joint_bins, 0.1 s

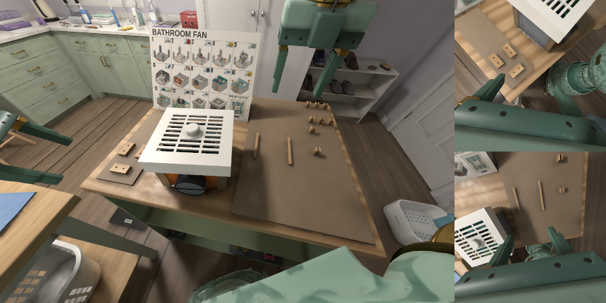R joints 137 52 -91 112 -110 134 42, 421 -237 1114, 1 0 -100, -48 -88 0, 70. L joints 110 72 -84 112 145 -92 -14, 472 256 1012, 7 -53 -85, -99 -14 0, 100. Torso joints 232. Base. Head -17 50. Camera 187 -22 1261, 61 -19 -77, -29 -96 0

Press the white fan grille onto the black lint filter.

done
